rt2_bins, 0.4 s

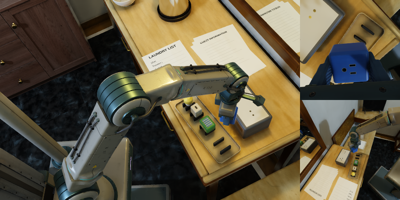R 536 255 196, 0 0 -100, -33 -94 0, 54. Camera 431 -236 1152, -15 51 -85, 99 1 -17

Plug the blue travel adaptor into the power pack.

0 133 141 128 128 129 186 154
